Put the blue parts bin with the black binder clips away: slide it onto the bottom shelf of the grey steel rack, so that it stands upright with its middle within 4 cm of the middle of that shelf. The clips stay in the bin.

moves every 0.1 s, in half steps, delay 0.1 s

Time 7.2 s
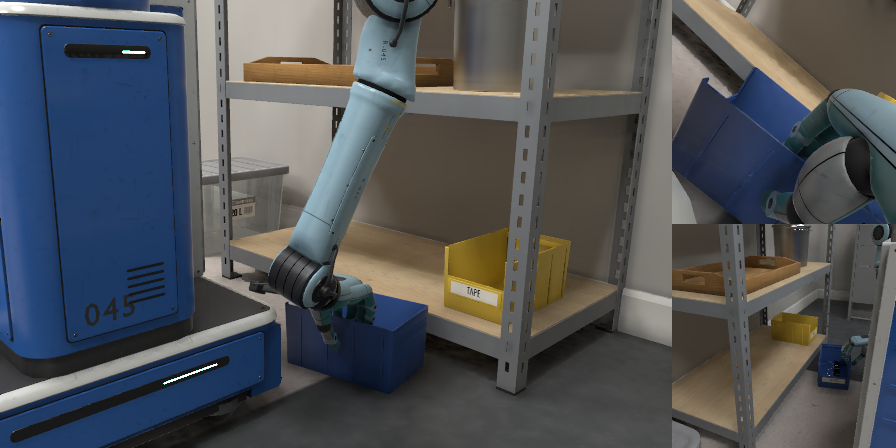C514 R504618525514593533536464586017t518535648i525568650m505572649r485572645l467573630e521472482

Rt500505500i500494499m500495500r500495500l500495500
Rt500505500i500498500m500495500r500495500l500495500
Rt500505500m500495500r500495500l500495500
Rt500505500m500494500r500495500
Rt500501500i500498499m500499500r500496500
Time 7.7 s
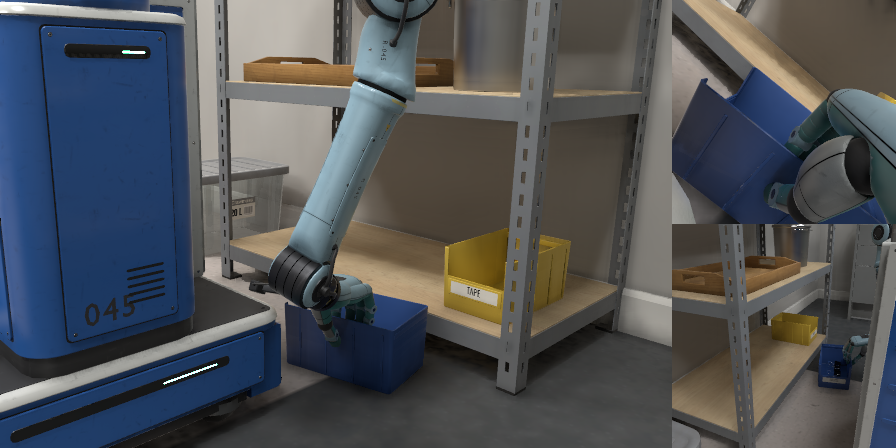C514 R504618525514593533536464586004t518542648i525564650m505564649r485564645l467565630e521472482

Rt500510497i499492497m500499498r500494500l501496500
Rt502520492i499487495m500497497
Rt503527488i499483493m500494496
Rt503525489m500495498l500499500
Rt502525490i498482493r501495498
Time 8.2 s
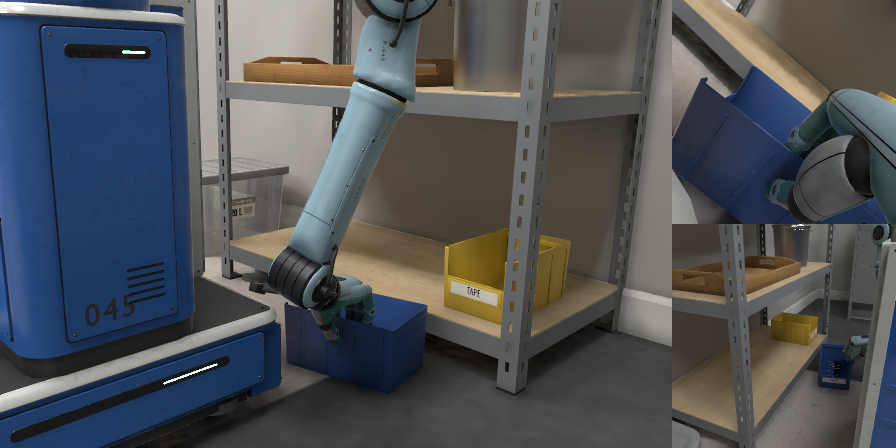C514 R504618525514593533536465586000t519546647i526562649m505561647r485559645l468560630e521472482

Ri497483493l500499499
Rl501498499
Rl500499500
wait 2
R500484500
R500468500
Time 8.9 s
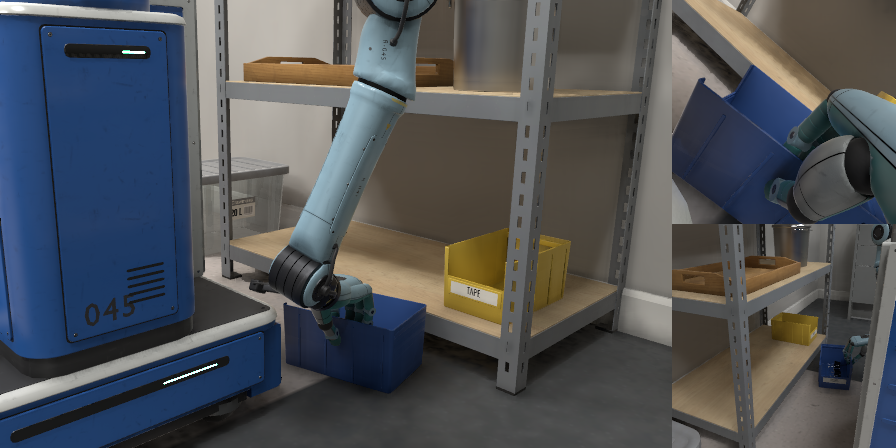C514 R504618525514594532536465586000t519545647i527561650m505560647r485557645l467560630e521472483

R500446500
R502426500
R500406500
R500392500t501526489l502499499
R500388500
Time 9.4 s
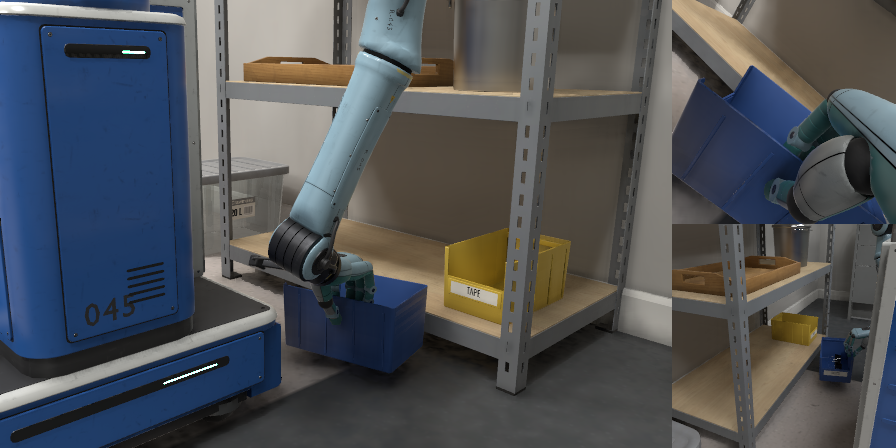C514 R504606525514594532536465586000t519545648i527561649m505560647r485557645l467560630e523462483

R500392500
R500404500l501500500
R500418500
R500444500
hold
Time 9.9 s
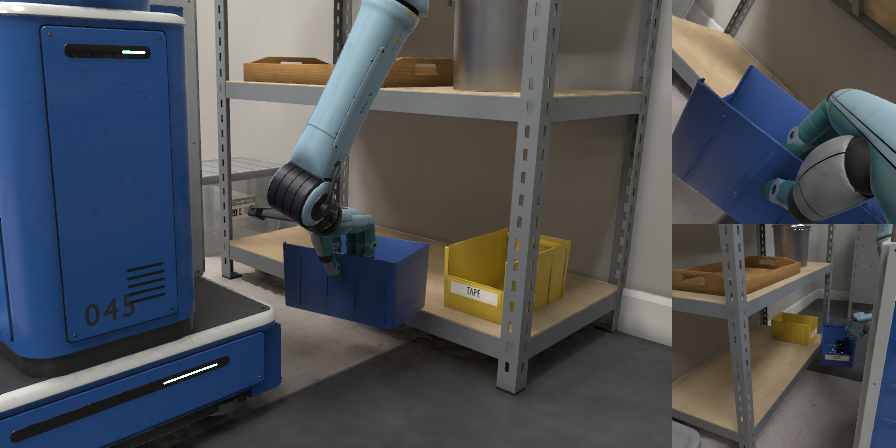C514 R504587525514594532536465586000t519545647i527561649m505560647r485557645l468560630e526443483

hold
Ri497483492l499500500
hold
R500498500504500499500
hold
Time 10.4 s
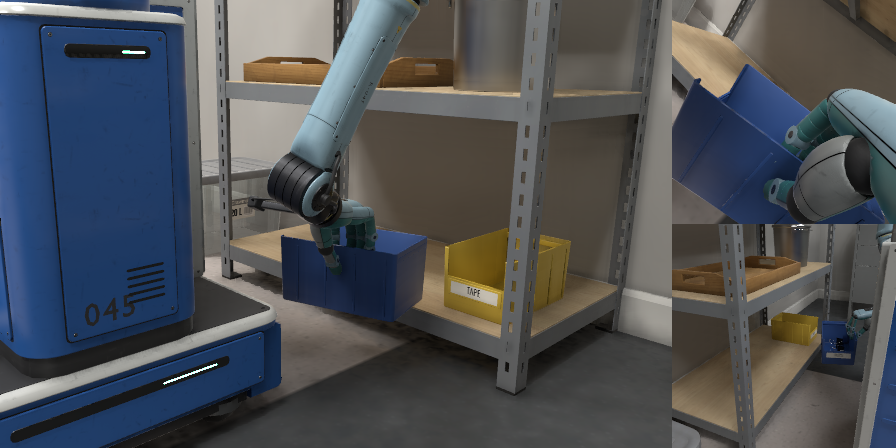C514 R504584525514594532536465586000t520544648i529560649m505560647r485558645l468561630e526439483

Rr501496497l501498499
hold
R488496502502502498500
R467496508502506498500i494483492l500499500
R438496518502512500500
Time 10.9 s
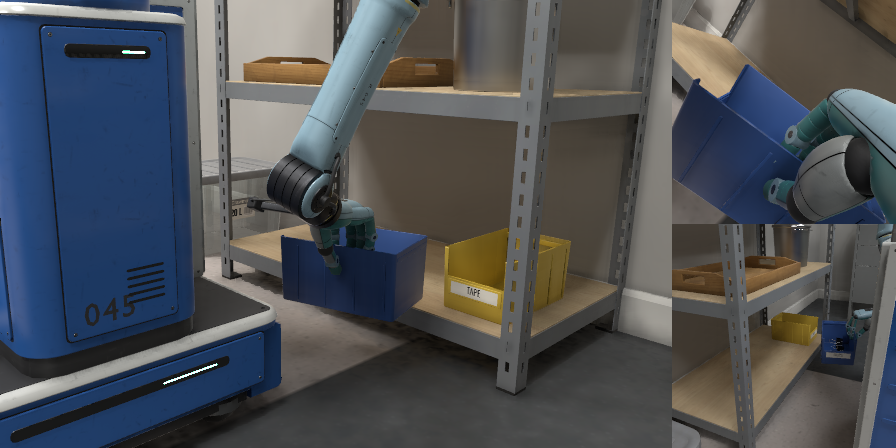C514 R504584526514593533537464586000t520544648i530560649m505560647r486558644l469561630e526440483

R414498531504518499500i492482491
R414498549504522499500
R430498567502522498500t499527489l501497499e438538685
R451496581502522498500i498484493r500497498
R476498598502522498500
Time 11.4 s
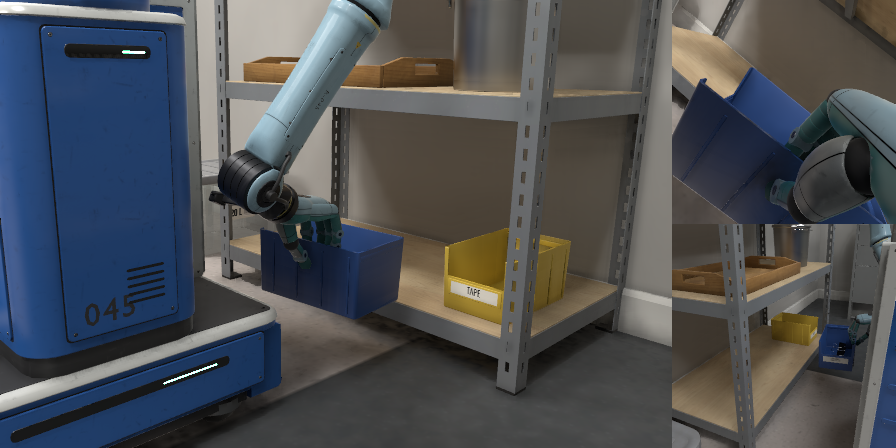C514 R489584534517593532547464580000t518544647i525561649m505559647r486557644l468560630e519446502

R498498615502524498500
R519496629502524498500i495482492r501497499l500499500
R531494639502524498500
R540496641502522498500i493481491
R544498642502520498500i491482491l500497499
